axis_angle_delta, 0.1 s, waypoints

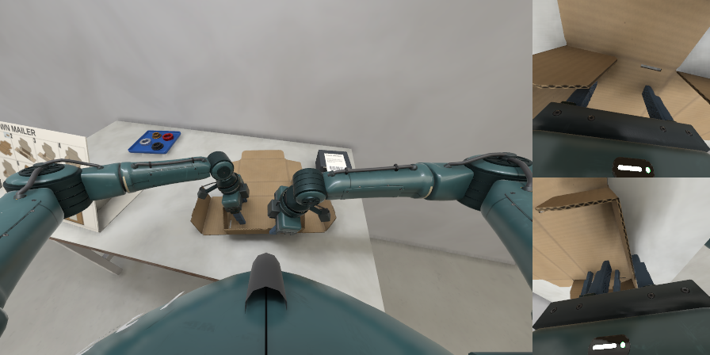R 381 -22 70, 17 30 -94, -98 -1 -18, 37. L 465 80 16, 1 -20 -98, 100 2 0, 79. Base. Head 0 45. Camera 108 0 529, 71 0 -70, 0 -100 0

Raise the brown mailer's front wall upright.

right position: 0.9 -0.1 -0.5; rotation: 0.45 0.89 0.09 5.6; gripper: 2.5
left position: -0.1 0.0 -1.6; rotation: 0.04 -0.08 -1.00 0.3
base: 0.0 0.0 0.0
head: -0.5 -0.1
